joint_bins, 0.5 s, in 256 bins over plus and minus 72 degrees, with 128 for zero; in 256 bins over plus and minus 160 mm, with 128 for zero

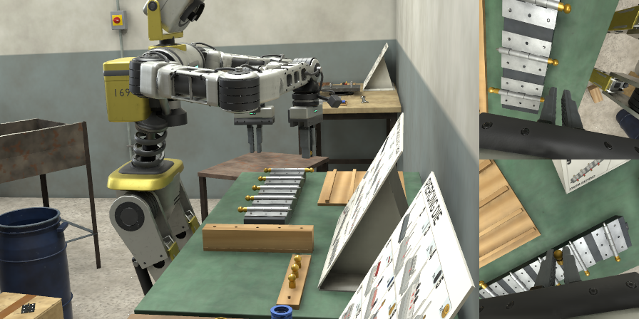R joints 84 37 -84 106 85 -96 -94, 423 -133 154, 0 -5 -100, -30 -95 5, 13. L joints 79 33 -89 137 -100 93 12, 258 85 122, 0 0 -100, -100 3 0, 10. Torso joints 435. Base. Camera 541 -1776 511, -17 96 -22, 99 16 -5

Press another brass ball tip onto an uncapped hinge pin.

124 102 130 94 147 123 105 0 124 117 123 124 120 127 135 0 130 128 128 128
